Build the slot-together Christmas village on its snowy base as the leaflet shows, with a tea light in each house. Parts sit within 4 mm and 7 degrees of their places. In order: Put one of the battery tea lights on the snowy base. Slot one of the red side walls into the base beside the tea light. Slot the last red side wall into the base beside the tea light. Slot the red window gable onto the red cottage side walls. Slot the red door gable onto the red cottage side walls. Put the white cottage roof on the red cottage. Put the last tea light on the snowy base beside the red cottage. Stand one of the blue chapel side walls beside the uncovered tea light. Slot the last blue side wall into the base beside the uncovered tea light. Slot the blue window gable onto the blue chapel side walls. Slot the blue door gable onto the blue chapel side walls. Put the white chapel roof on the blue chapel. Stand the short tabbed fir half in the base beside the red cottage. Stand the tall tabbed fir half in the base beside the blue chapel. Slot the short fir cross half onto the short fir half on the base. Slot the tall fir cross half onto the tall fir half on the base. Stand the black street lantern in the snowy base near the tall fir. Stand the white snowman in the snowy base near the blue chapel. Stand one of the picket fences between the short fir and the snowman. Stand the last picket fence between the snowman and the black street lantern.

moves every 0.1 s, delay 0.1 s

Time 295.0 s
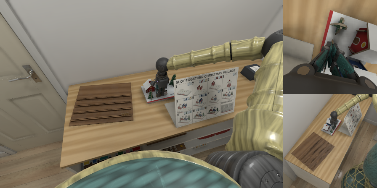C548 R533671405500600497473503596003e629558361 E476549

hold
hold
R499502499
R499502499500500500500
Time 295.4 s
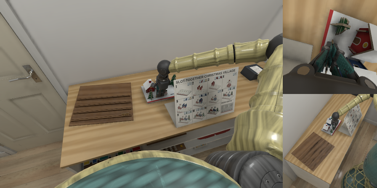C548 R533671405499600499473501596003e630558360 E476549

hold
R499502499500500500514
R499502499500500500506
hold
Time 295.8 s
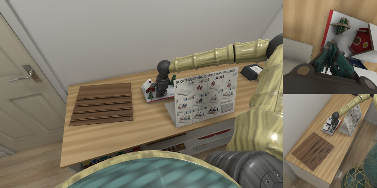C548 R533672404499600500473500596020e630559360 E476549

hold
hold
hold
hold
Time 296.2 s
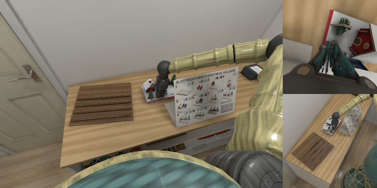C548 R533672405499600500473500596012e630559360 E476549

R500489500
R499476499
R496464497500501500500
R491459494500503499500e506491494
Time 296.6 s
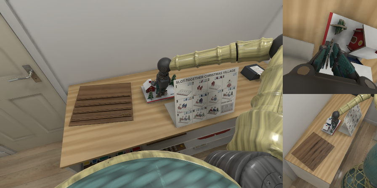C548 R533663404499600500474500596012e632556358 E476549

R479464486499504499500e495488502
R466474477499504500500e485487510
R458486472500504500500
R455496471500503500533
